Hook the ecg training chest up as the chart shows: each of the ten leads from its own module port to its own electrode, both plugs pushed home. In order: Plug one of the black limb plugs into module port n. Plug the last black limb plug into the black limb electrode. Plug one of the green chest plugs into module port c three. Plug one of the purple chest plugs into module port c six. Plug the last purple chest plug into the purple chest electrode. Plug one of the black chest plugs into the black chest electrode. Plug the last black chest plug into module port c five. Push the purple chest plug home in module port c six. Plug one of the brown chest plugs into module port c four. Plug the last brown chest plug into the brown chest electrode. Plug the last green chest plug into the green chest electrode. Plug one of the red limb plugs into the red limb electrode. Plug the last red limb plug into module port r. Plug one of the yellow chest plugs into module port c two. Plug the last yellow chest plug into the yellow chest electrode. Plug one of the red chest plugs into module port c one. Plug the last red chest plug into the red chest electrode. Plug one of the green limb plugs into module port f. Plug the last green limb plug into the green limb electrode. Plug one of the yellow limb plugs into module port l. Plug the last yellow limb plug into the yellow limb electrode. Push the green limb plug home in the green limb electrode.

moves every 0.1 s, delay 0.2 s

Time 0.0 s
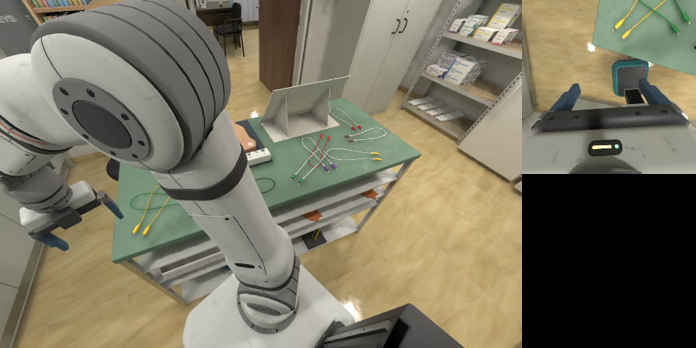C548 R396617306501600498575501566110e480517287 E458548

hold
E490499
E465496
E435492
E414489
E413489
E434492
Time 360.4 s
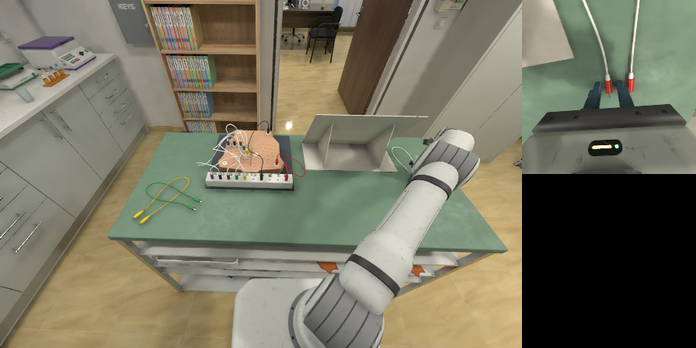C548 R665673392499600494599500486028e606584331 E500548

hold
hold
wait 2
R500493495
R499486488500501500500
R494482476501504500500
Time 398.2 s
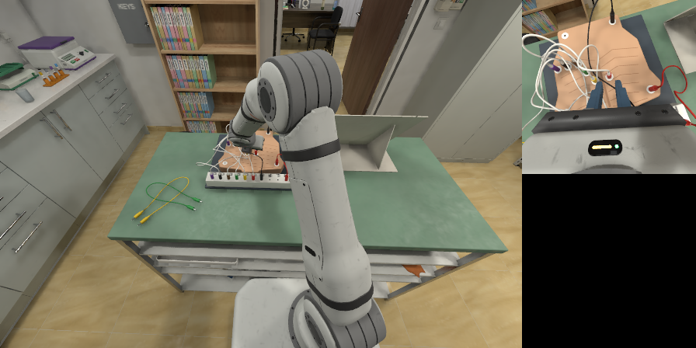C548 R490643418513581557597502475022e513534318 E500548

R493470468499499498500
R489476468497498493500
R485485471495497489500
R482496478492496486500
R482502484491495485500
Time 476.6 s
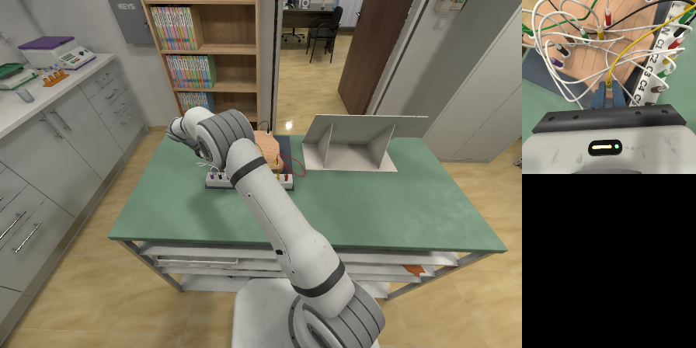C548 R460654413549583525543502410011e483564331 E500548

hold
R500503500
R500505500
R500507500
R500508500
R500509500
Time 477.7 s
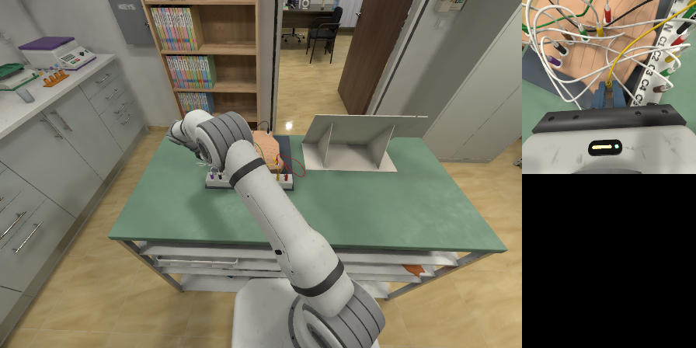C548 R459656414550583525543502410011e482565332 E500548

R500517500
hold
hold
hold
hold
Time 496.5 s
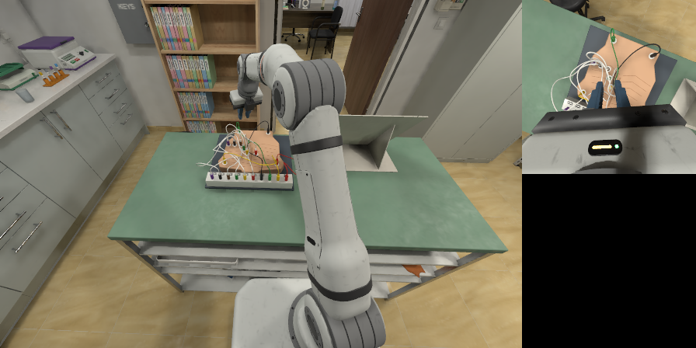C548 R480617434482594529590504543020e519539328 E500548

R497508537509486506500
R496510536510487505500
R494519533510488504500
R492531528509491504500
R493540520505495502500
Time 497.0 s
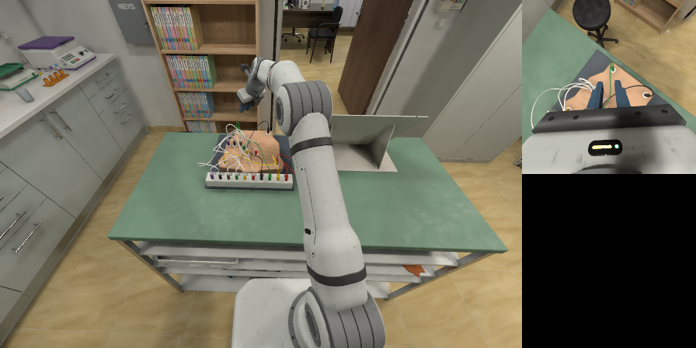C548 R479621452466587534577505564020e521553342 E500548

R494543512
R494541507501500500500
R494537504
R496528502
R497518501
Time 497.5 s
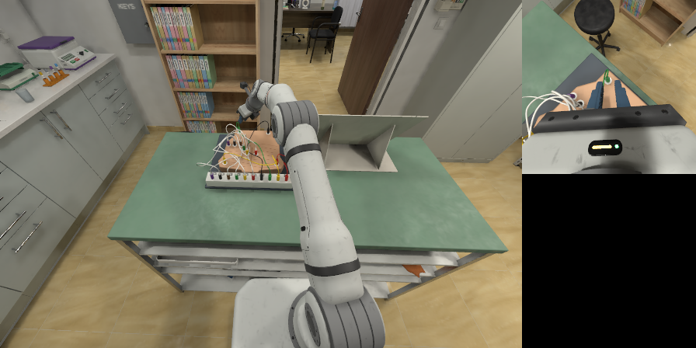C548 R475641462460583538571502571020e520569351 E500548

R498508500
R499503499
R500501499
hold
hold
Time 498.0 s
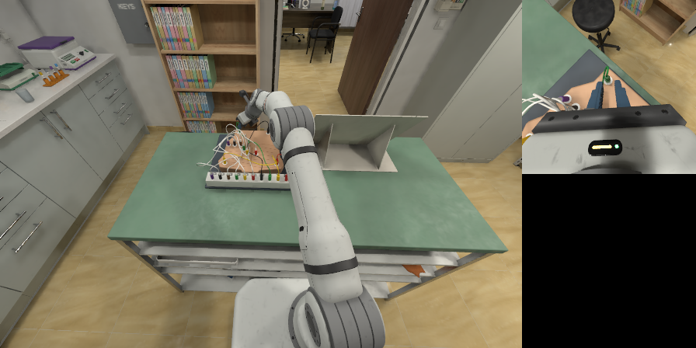C548 R474650462460583538571502571020e519573353 E500548

R499501499500500500497
R498503499
R497506500500499500507
R497507502
R496508503
R495508504
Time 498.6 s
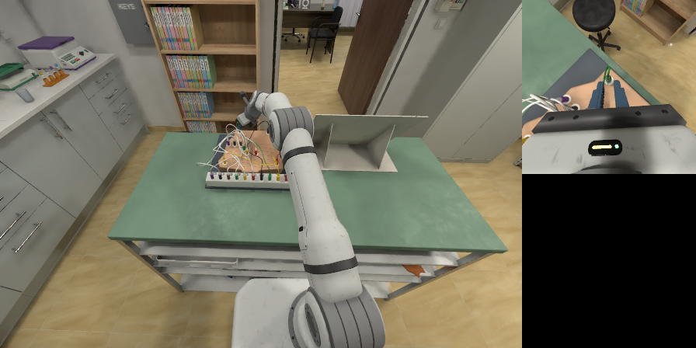C548 R473651462460583538570501571017e519574354 E500548

R496508504
R497507503
R498505502
R498503501
hold
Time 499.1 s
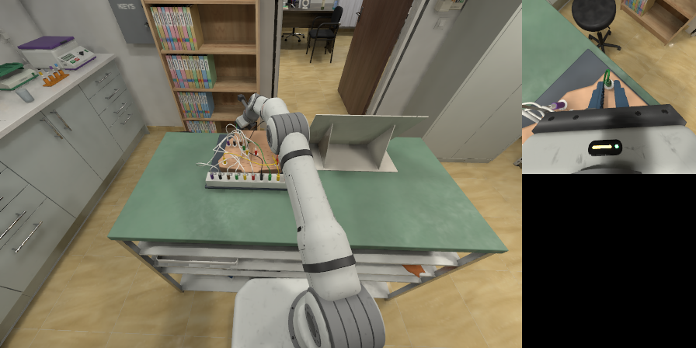C548 R471656464460583538570502571017e517579356 E500548

R500500500
hold
hold
R500500500
hold
R499500500
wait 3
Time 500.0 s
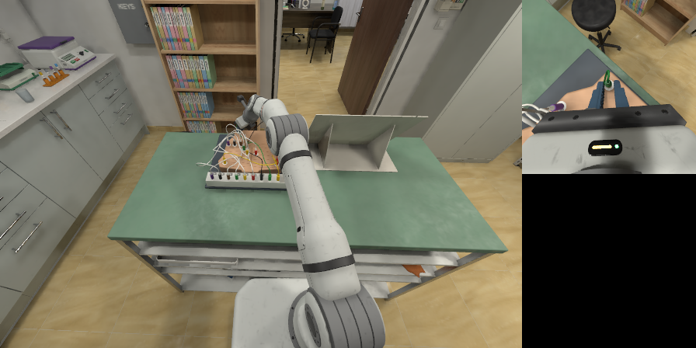C548 R471657465460583538570502571017e517580356 E500548

R500500500500500500483
hold
hold
hold
hold
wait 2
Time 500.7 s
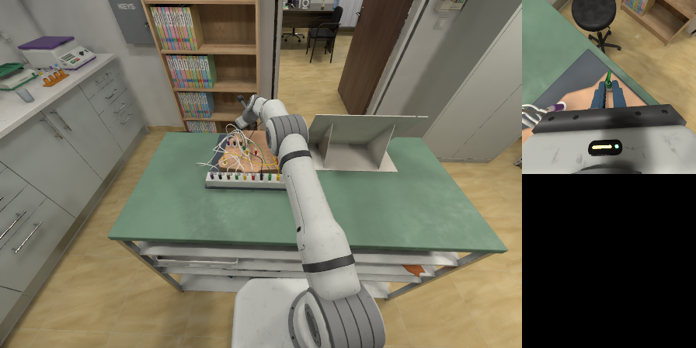C548 R471657465460583538570502571011e517580356 E500548

hold
R500502499
R500505499
R500508499
R499510499
R499512499
R499514499
R499517498
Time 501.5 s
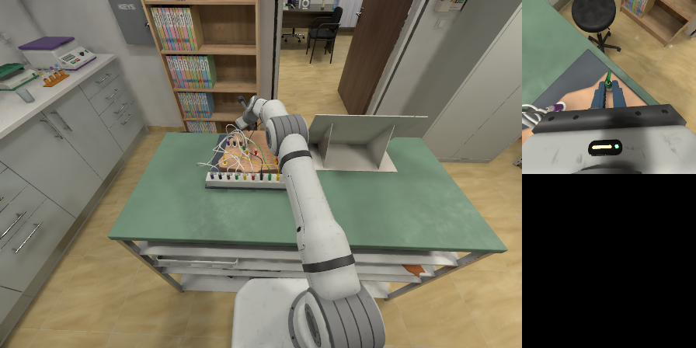C548 R470657465459583539570501571011e517580357 E500548

R499520498
hold
hold
hold
hold
hold
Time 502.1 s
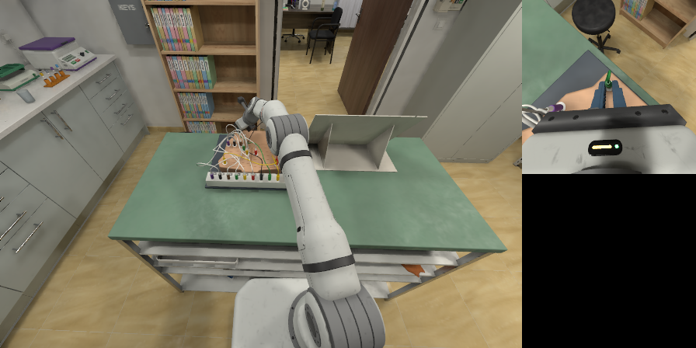C548 R470657466458581540570501571011e517580357 E500548

R499514498
R499509499
R499505499
R499501499498500499500
R499499499
R499497499
hold
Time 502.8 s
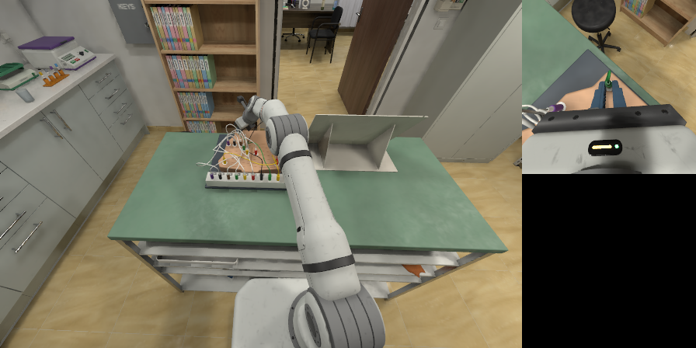C548 R470657465459583539570501571011e517580356 E500548

hold
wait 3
R499499499
R499500499
R499501499
hold
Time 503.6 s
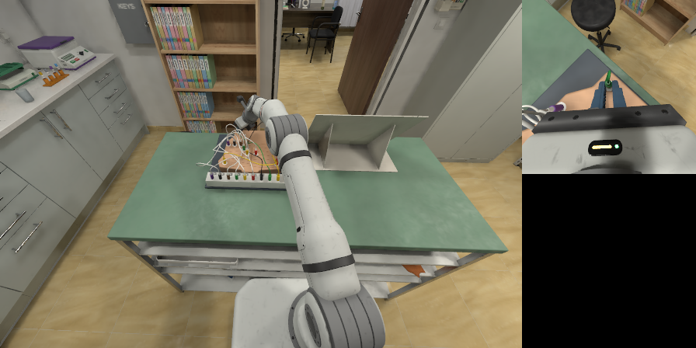C548 R470657464460583538571501571011e517580356 E500548

hold
R499501499499500500515
R499501499499500500507
hold
hold
hold
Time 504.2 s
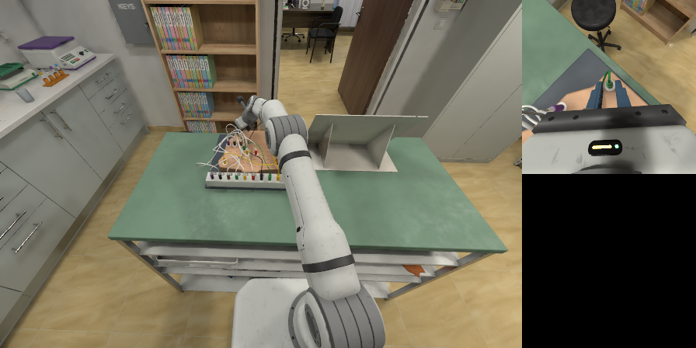C548 R470658464460584538571502571022e517581356 E500548

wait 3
R503495498
R505491496
R507487493
R507486491
R507486492
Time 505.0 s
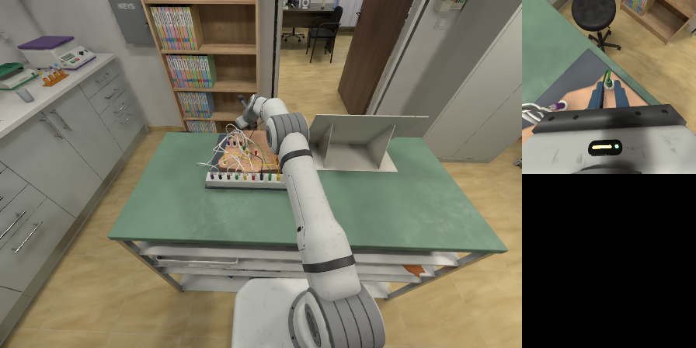C548 R471656464460583538571502571018e517578355 E500548

R506488494
R504493497
hold
hold
R500500499
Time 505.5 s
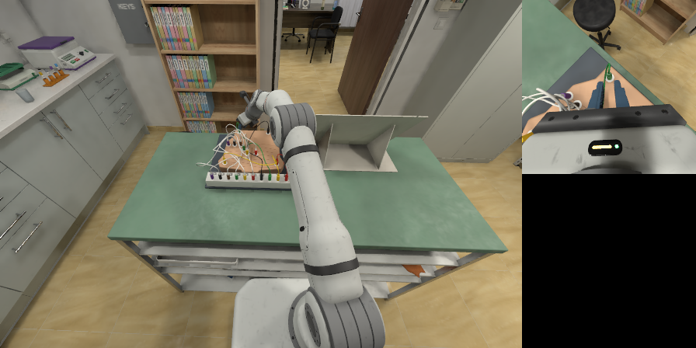C548 R474649461460583538571502571018e519571352 E500548

hold
hold
hold
R501490499500500500540
R503479497500500500540
R504465495501500500540
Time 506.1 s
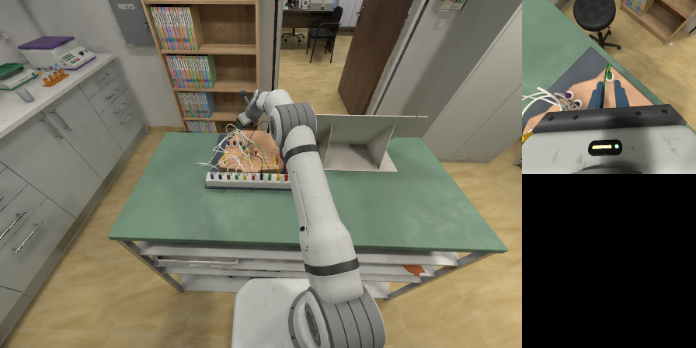C548 R475649460460583538571502571018e519570352 E500548

R505457493500500500540
R506453492500500500533
R509455491
R514458486500501500500
R517462479
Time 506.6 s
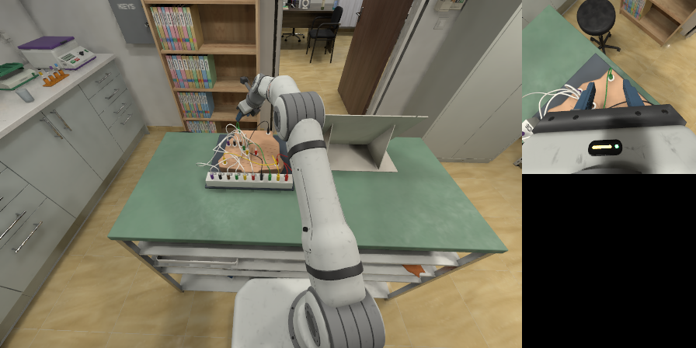C548 R477631458460583538571502571055e521560347 E500548

R520467473500502500500
R522471470500503500500
R524474469
R525475469499502500500
R524476468499503500500
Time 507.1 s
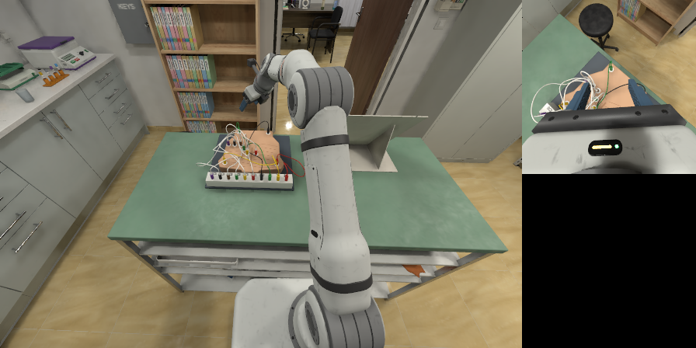C548 R486612446461583540573501568070e527542333 E500548

R524476466
R524475467500502499500
R524475469499503499500
R525475469499503500500
R524475469500502500500
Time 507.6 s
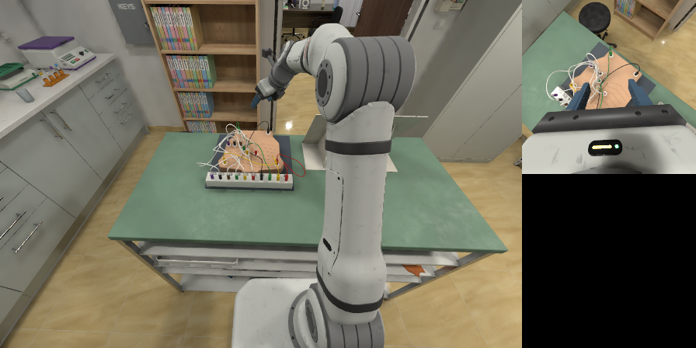C548 R498600430462583541575502566070e533528314 E500548

R522477471500502500500
R517480476
R513485483499501500500
R510490489
R506495493
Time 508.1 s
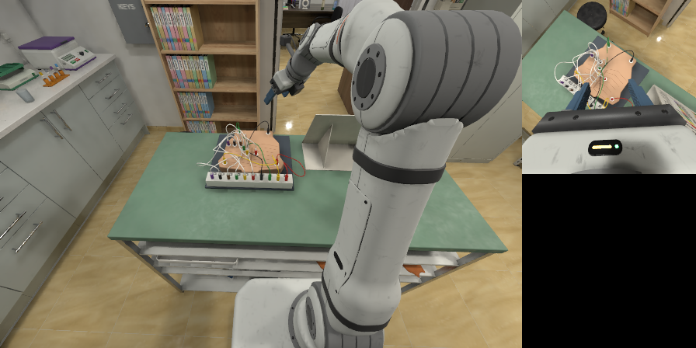C548 R511586413464583543578502562070e537519297 E500548

hold
R500500499
R500500500
R500499500500501500500
hold
R500500500
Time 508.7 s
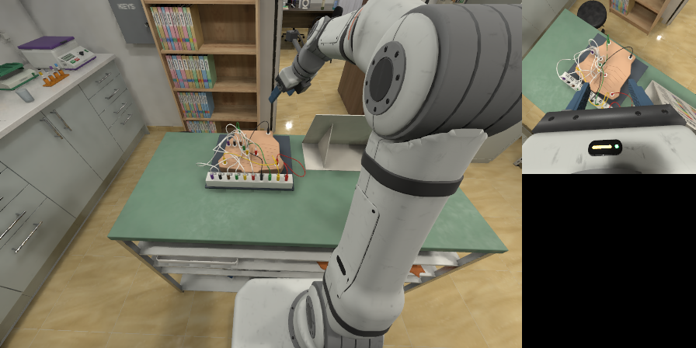C548 R514583410465583543579502562070e538518293 E500548

hold
hold
hold
hold
hold
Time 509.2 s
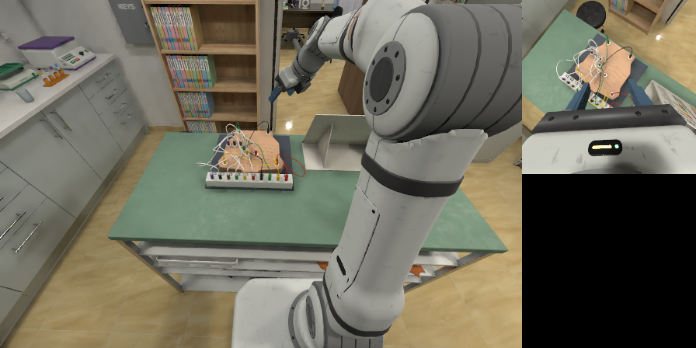C548 R514583410465583543579502561070e538518293 E500548

hold
hold
hold
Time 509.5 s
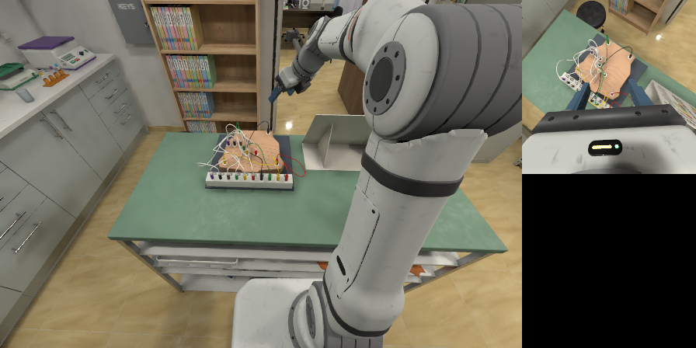C548 R514583410465583543579502561070e538518293 E500548

hold
hold
hold
hold
hold
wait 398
done
